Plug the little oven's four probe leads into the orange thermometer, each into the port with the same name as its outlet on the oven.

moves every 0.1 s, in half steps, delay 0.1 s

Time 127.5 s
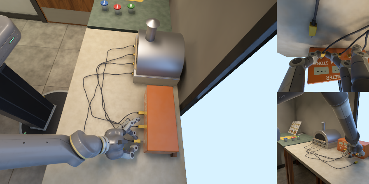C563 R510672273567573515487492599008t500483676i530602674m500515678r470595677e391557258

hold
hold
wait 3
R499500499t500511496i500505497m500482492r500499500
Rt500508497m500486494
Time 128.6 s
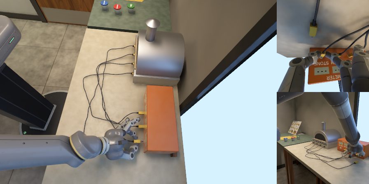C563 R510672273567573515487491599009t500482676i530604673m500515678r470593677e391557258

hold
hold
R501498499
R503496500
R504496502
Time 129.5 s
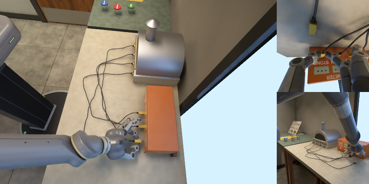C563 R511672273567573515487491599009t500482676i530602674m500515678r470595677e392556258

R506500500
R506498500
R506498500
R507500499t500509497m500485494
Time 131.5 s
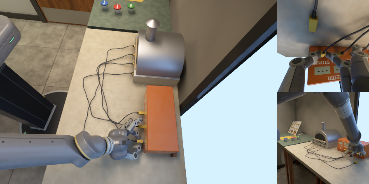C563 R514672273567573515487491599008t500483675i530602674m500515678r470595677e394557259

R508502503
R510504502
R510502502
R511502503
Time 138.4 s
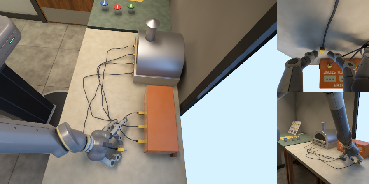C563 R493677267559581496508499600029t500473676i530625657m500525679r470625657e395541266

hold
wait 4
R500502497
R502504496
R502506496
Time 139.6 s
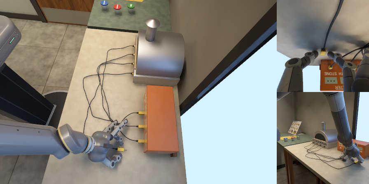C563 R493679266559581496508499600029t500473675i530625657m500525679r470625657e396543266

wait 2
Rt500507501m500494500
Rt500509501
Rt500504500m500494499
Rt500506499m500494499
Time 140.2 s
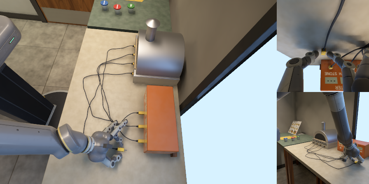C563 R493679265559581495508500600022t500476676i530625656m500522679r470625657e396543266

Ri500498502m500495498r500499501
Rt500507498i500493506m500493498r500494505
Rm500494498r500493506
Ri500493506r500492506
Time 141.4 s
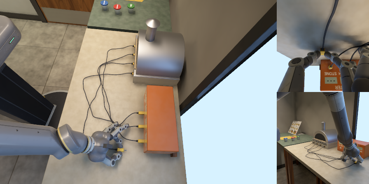C563 R493679266559581497508498600010t500481676i530617663m500514677r470604672e396543266

Ri500492506
hold
hold
R501502499
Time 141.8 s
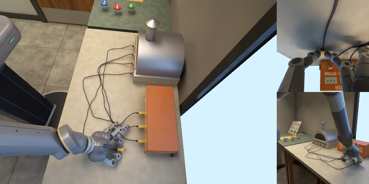C563 R493679266558581497508498600010t500481675i530617664m500514677r470600674e395543265

R501498499
R501492499
R501488499
R500486500i500495503m500497499
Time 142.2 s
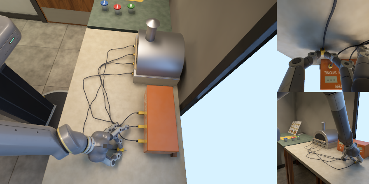C563 R493677266558581497508498600004t500484674i530612667m500511676r470600674e395542266

R503484500
R503484500t500501500i500497502r500501500
R501486501t500501500i500496502m500499500
R500488500t500497502i500514490m500506503r500523484
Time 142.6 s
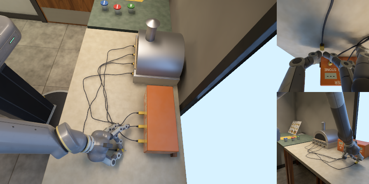C563 R493674266558581496508499600001t500485674i530608670m500510675r470601673e395539267

R499490499i500517487m500506503r500523484
Ri500514489r500518487
Ri500507494r500508494
hold
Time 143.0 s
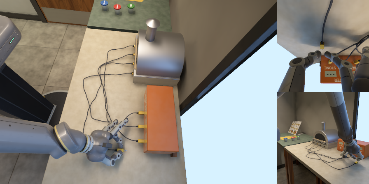C563 R493673266558581496508499600009t500483676i530622659m500515678r470623659e395538268

hold
hold
R500496500501500504500t500491500m500508500
R501494501501498510500t500490500m500510500
R503492500502496514500t500491500
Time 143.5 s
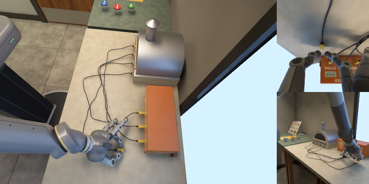C563 R493672266557582496508499600012t500481676i530625657m500517678r470625657e395537269

R503490500502496517500
R501486499502498517500
R501486501502496517500
R501488501502496517500e539482543
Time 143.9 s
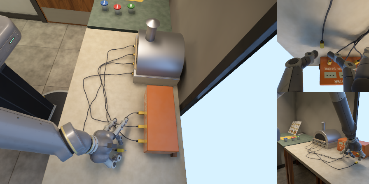C563 R494670266548588499506498600029t500473676i530625657m500525678r470625657e401532276

R501490501502496517500
R504488502501496516500
R501490499501498513500
hold
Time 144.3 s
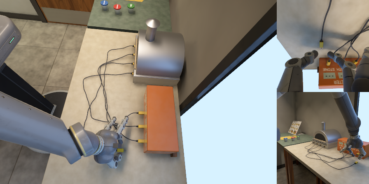C563 R494668266537593502503497600029t500472676i530625657m500525678r470625657e408529284

R500498500500500503500
hold
hold
Rm500501500
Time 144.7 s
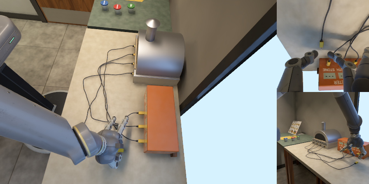C563 R494667266534594502502497600029t500472676i530625657m500525678r470625657e410528286

Rt500491504m500510503
Rt500469507m500530506
Rt500449503m500549503
Rt500446497m500549498
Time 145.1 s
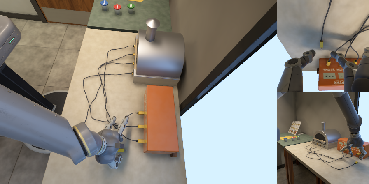C563 R494667266534594502502497600065t500456682i530625657m500544683r470625657e410528286

Rt500462494m500537494
Rm500520495
Rt500489496
hold
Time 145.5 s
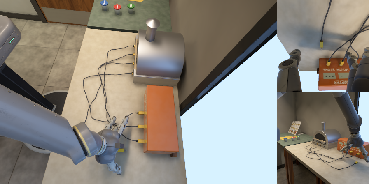C563 R494667266534594502502497600152t500412678i530625657m500589679r470625657e410528286

Rt500501499m500497500
Rt500510500m500489500
Rt500511500m500489500
Rt500510499m500490499
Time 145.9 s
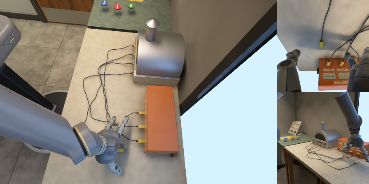C563 R494667266534594502502497600144t500415677i530625657m500582679r470625657e410528286

Rt500508499m500490499
Rt500507499m500490499
Rt500506500m500489500
Rt500507500m500488500
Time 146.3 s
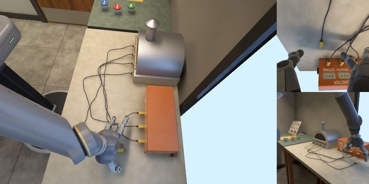C563 R494667266534594502502497600121t500425676i530625657m500569678r470625657e410528286

Rt500507500m500487500
Rt500508500m500488500
Rt500508500m500488500
Rt500509499m500488496
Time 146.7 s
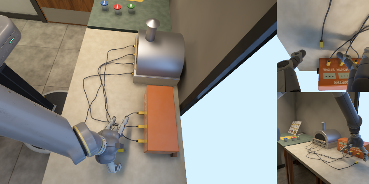C563 R494667266534594502502497600099t500433676i530625657m500555678r470625657e410528286

Rt500509500m500488492
Rt500510500m500487485
Rt500510500m500488486
Rt500510500m500489491
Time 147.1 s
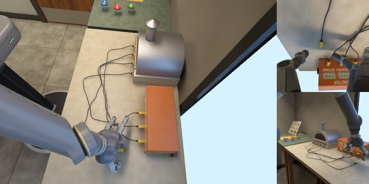C563 R494667266534594502502497600071t500443676i530625657m500537666r470625657e410528286

Rt500511494m500490496
Rt500512489m500494499
Rt500512485m500494499
Rt500513487
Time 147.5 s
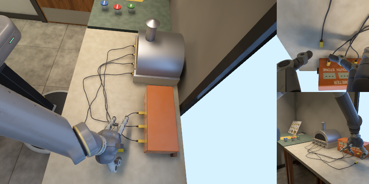C563 R494667266534594502502497600046t500457669i530625657m500527660r470625657e410528286

Rt500510491
Rt500507496m500499500
Rt500505499
Rt500505501
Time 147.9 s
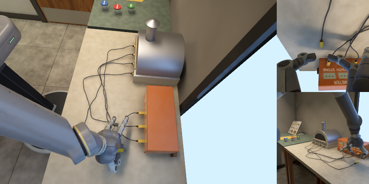C563 R494667266534594502502497600031t500469657i530625657m500524660r470625657e410528286

Rm500499500
Rt500504500i500497502m500496499r500498502
R500502500t500500499i500499500m500499500r500499500
Rt500502499i500497502m500497499r500498502
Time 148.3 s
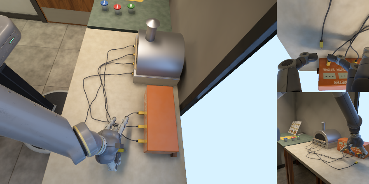C563 R494667266534594502502497600025t500473658i530623658m500522659r470624657e410528286

R500502500t500501500i500502498m500502500r500502498
R500502500m500502501
R500502500m500502501r500503497
R500504500r500503497
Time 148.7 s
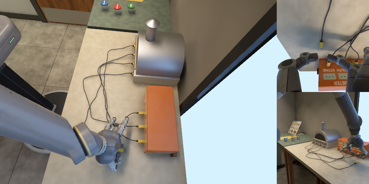C563 R494667266534594502502497600025t500474658i530624657m500523660r470623659e410529286

R500504500
R500506500
R500508500
R500512500
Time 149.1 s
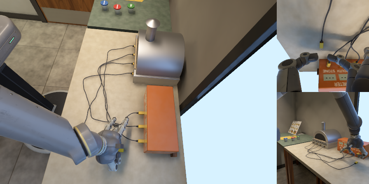C563 R494669266534594502502497600025t500474658i530624657m500523660r470622659e410529286

R499514501500498500500
R497516500
R499518499
R500520497
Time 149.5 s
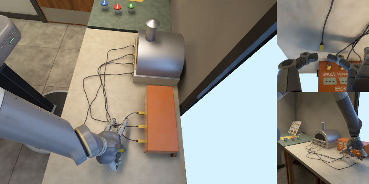C563 R494672266534594502501497600025t500474658i530624657m500523660r470622659e411531285

R500520497
R499516499
R499512499
R500510500
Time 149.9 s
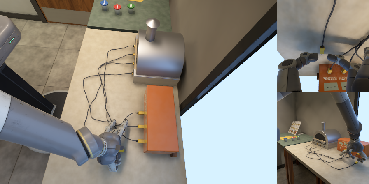C563 R494676265534594502501497600025t500474658i530624657m500523660r470622659e412535283

R500508500
R499504501
hold
R500500500
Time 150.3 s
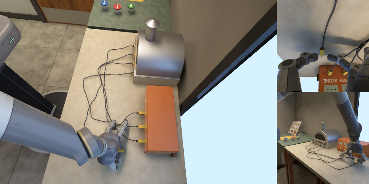C563 R493677265534594502501497600025t500474658i530624657m500523660r470622659e413536282

hold
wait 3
R500502500
R500506500501500501500
R500510500
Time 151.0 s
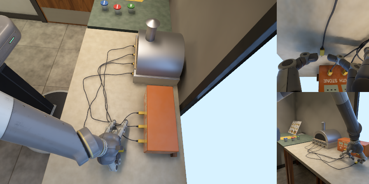C563 R494678265534594502501497600025t500474658i530624657m500523660r470622659e413536282

R500510500500500503500
R499512499501500504500
R500512497501500504500
R500512497
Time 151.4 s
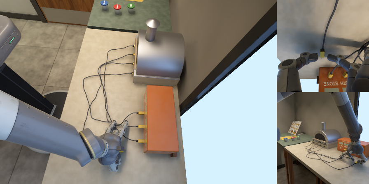C563 R493680265532595503502496600025t500474658i530624657m500523660r470622659e414538282

R500510500
R500510500
R500510500
R501510501
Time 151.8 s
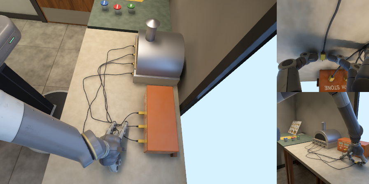C563 R494682265531595503502496600025t500474658i530625656m500523660r470622659e415540282

R501506501i500500501
R500506503
Rt500499501
Ri500498502r500504496
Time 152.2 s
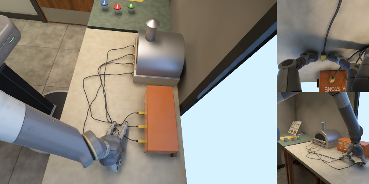C563 R494683265531595503502496600025t500475657i530626656m500523660r470622659e416541282

Rr500505495
Rt500499502
Rr500505494
Rt500503501m500496500r500502498
Rt500504501i500499501m500495500
R498506504i500499500m500495500
Rt500504501m500495500r500502498
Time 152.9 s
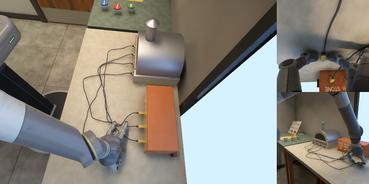C563 R494683264531595503502496600021t500476657i530625656m500521660r470623659e416541282

Rm500496500
Rt500503500
Rt500504500m500498500
Rt500500499
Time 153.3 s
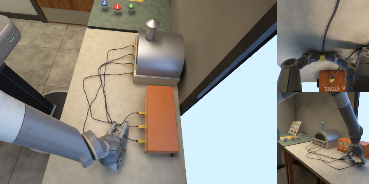C563 R494683265531595504502496600013t500479658i530623659m500516660r470622659e415541282

Rt500501499i500500501m500495498r500500499
Rt500502499i500496504m500494497r500496503
Ri500492506r500494505
Ri500493506r500495504
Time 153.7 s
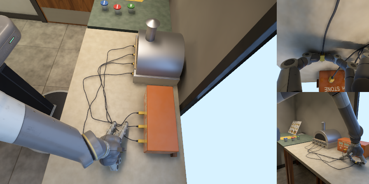C563 R494683265531595504502495600011t500480657i530623658m500515660r470619662e415541282

R500506500497500500500i500492506m500495498r500496503
Ri500492506
Rr500497502
hold
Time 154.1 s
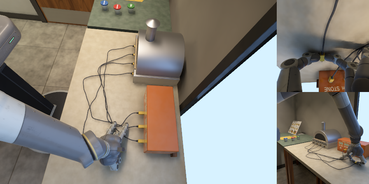C563 R494683265530595505502495600011t500480657i530621660m500514660r470613667e415541282

hold
Rt500503499i500492506
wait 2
R500502497
R500498497
R499494496
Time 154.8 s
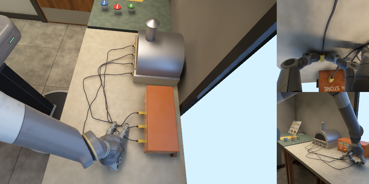C563 R494683266530595505502494600011t500480657i530619662m500514660r470610669e415541281

R497492497i500492506
R499490499i500492506
R499490499i500492505
R500488497i500492505
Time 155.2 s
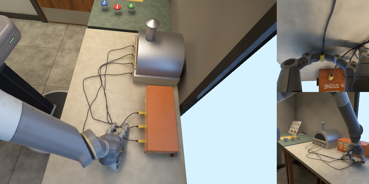C563 R493681265531595504502496600011t500480657i530613666m500514660r470608670e415539282

R501488499i500492505
R501488501i500492505
R500490503t500502500i500496502m500497499r500505496
R499490501i500501499r500507495
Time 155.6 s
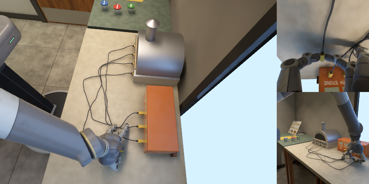C563 R493678265531595503502496600011t500480658i530605671m500514660r470608670e414537283

R499492499i500504497r500508494
Rt500502499i500505497m500496498
R500498500
hold
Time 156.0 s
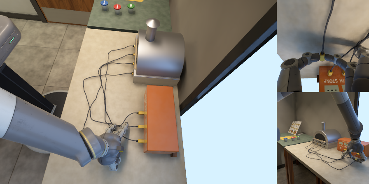C563 R493677265531595503502496600011t500480658i530608669m500515660r470611668e414536284

hold
hold
R500488500t500503498i500499500m500494497
R500478500t500504498i500496503r500503498
R498476504i500494504r500501499
